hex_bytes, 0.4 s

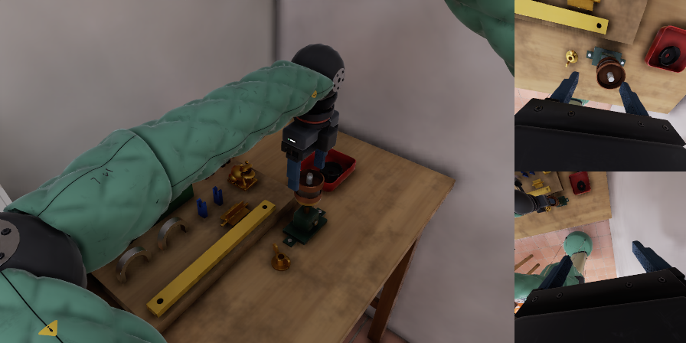R 399 -13 723, 0 100 0, 63 0 77, 110. L 88 491 584, -1 100 0, 65 0 76, 75. Camera 668, -1 64 77, 100 2 0

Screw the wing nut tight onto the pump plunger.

7F37F47F680080080200076146990B7FA7F8823956
